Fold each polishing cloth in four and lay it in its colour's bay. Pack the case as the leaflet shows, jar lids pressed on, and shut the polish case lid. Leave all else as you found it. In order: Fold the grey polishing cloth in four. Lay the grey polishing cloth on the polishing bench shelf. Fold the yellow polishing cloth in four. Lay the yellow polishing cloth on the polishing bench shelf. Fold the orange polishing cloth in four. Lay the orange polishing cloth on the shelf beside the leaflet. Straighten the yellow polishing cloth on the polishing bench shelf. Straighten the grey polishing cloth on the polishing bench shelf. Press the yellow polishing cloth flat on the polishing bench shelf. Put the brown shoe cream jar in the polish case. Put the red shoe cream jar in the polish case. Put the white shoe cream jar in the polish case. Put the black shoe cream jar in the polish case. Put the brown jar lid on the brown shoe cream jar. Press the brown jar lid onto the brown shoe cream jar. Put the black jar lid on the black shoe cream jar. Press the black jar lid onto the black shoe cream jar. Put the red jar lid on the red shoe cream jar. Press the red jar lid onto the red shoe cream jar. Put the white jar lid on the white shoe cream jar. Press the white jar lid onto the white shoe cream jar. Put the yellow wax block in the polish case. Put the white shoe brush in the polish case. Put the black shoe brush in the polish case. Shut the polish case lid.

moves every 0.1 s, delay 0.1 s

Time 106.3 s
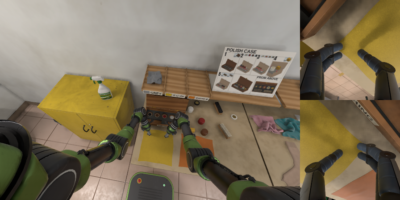C553 R543745343500600500580500560031t500475645i512523646m488524646e558647277 L493745350500600500560500420032t500525646i512476647m488476647e461647291

R500505498
L500502498
Lt500499500
Ri500501500
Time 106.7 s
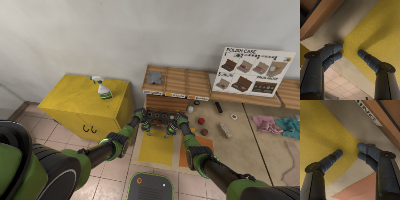C553 R543747343500600501580499560031t500476645i512523646m488524646e558646279 L493747350500600500560500420032t500525645i512477647m488476647e461646293

Rt500499500
Rt500504500i500496500m500497500 Lt500496500i500504500m500504500
Rm500496500 Lt500495500i500505500m500505500
Ri500496500
Rt500505500i500495500m500496500 Lt500495500i500505500m500505500
Rm500496500 L499502499t500495500i500505500m500505500
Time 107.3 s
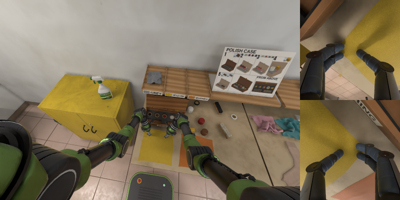C553 R543747343500600501580500560026t500477645i512520646m488521646e558646279 L494747350500600500560500420025t500522645i512480646m488480646e461646294

Rt500505500i500496500m500496500 Lt500501500i500505500
Rt500499500i500495500m500496500 Lt500501500i500505500m500505500
Rm500496500 Li500505500m500505500
Ri500495500m500496500 Li500505500
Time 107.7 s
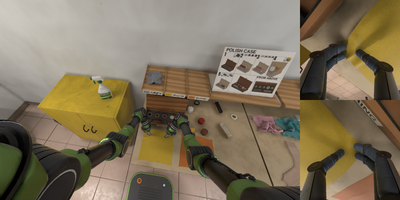C553 R543747343500600500580500560020t500479646i512516646m488517646e558646280 L494747350501600500560499420020t500522645i512485646m488484646e461646294

Ri500495500m500496500 Li500505500m500504500
Rm500496500 Li500505500m500504500
Ri500495500m500496500 Li500505500m500504500
Ri500495500m500496500 Li500505500m500504500
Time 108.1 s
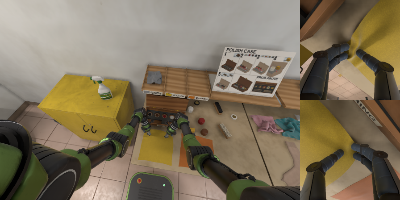C553 R543747343500600500580500560017t500478645i512510646m488512646e558646279 L494747350501600500559500420015t500522645i512491646m488489646e461646294

Ri500495500m500496500 Li500505500m500504500
Ri500495500m500496500 Li500505500m500504500
Ri500495500m500496500 Li500505500m500504500
Ri500495500m500496500 Lm500504500
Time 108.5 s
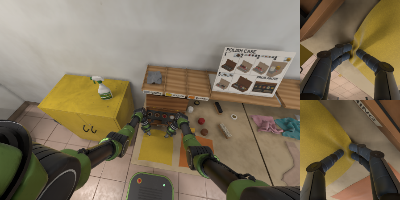C553 R543747343500600501580500560012t500478645i512505647m488508646e558646279 L494747350501600500559499420010t500522645i512497646m488494646e461646294

Rm500496500 Lm500504500
Rm500495500 Lt500499500m500501500
Lt500495499i500503499m500502499
Rt500503499i500498499m500499499 Lt500492498i500505498m500504498
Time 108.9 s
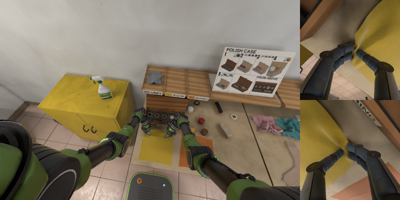C553 R543747343500600501580500560008t500478646i512501647m488504646e558646279 L494747350501600500559499420006t500522645i512500646m488498646e461646294

Rt500507498i500496498m500498498 Lt500491498
Rt500509497i500494497m500496497 Lt500492498i500504498
Lm500503499
Rm500497499
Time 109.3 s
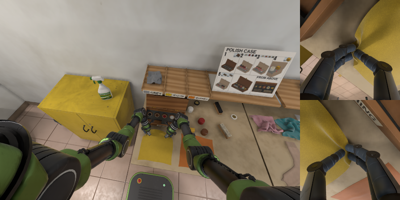C553 R543747343500600500580500560000t500482644i512498645m488501645e558646279 L494747350501600500560499420000t500517644i512503645m488500645e461646294

hold
Ri500497499 Lt500495499
hold
Rt500503500
Rt500505499i500496498m500498499 Lt500492498i500505498m500505498
R499500499t500506498i500495498m500497499 L500501498t500491497i500506497m500506497
R498500499t500507498m500496499
R497499499 L501501498
R497499499
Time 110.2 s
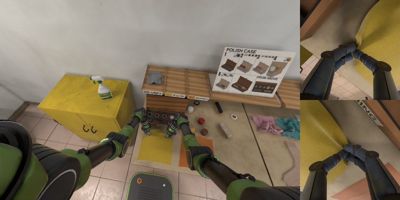C553 R543747343500600500580500560000t500486643i512497645m488497643e558646279 L494747350500600500560500420000t500516644i512503645m488501645e461646294

R497500499t500506498i500494497m500497499 L501501498
L501501498
hold
hold
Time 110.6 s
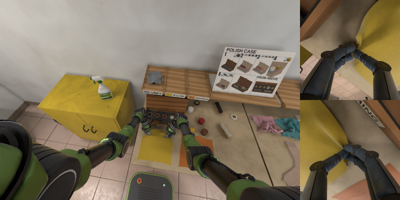C553 R542747343500600500580500560000t500487643i512497645m488496644e558646279 L494747350500600500559500420000t500515644i512503645m488501645e462646294

hold
R500496499 L500498497
R499493499 L500494497
R499489498501500500500 L500490497501500500500
R500486497 L500486498
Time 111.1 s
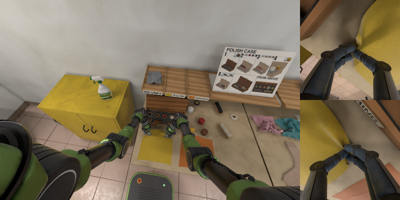C554 R542746343500600501580500560000t500487643i512497645m488496644e557647278 L494746349500600500559500420000t500515644i512503645m488501645e461646292

R500484496502500500500t500506498 L499484497502500499500
R500482497 L499483497
R500483497502500499500 L499484497502500500500
R500483498 L500484498
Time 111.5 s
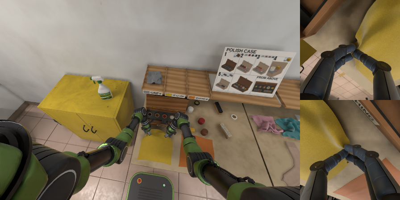C553 R542742342500600502580499560000t500487643i512497645m488496644e558649273 L494742349501600502559501420000t500515644i512503645m488501645e460649287

R500487497m500496499 L500487498501500500500
R500490498501500500500 L500489498
R500494498m500496498
L499496499
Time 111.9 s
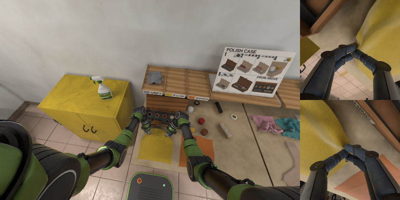C553 R542737342501600504580497560000t500487643i512497645m488496645e557650269 L494738349501600503559502420000t500515644i512503645m488501645e459650284

R500498499
Rt500507497
hold
hold
